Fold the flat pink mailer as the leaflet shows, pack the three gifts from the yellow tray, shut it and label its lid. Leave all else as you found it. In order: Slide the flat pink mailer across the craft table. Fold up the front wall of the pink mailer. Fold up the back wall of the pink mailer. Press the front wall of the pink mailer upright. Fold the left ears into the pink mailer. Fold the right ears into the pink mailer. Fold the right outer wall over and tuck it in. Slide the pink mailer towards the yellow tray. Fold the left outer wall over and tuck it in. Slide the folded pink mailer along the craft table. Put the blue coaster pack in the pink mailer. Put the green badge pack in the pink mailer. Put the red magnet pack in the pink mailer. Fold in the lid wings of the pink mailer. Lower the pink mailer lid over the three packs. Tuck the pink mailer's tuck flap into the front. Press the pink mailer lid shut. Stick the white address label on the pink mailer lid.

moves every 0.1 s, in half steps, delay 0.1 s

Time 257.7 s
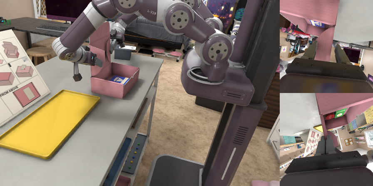C529 R465587515480550415596491473007e527518540 L455587469527550582404503529060e491513420

R517498497509502524500 L516494494507500523500
R515500496509502524500 L516494494506500525500
R515502496509502524500 L516496494509500524500
R514502493509500524500 L516500494509500524500
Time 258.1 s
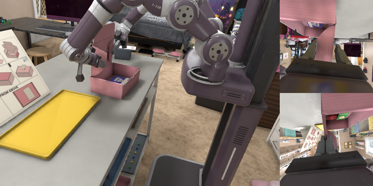C529 R468588514471550418595510472007e531513539 L458587468518550585405485529060e494508419

R514502493509500524500 L515500496507500523500
R514504493506500525500 L515500496507500523500
R516504494506502525500 L515502496507500523500
R516506494508502526500 L517502497507500523500
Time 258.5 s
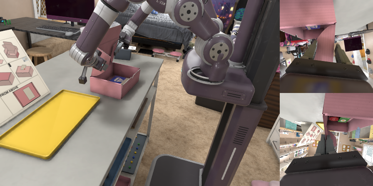C529 R471588513462548421592529473007e535510538 L461587467509547588410466527060e496505417

R513508495508500526500 L518502495507500523500
R513508495506500525500 L518502495507500523500
R513510495507500523500 L518502495509500524500
R512512494507500523500 L518504495509500524500
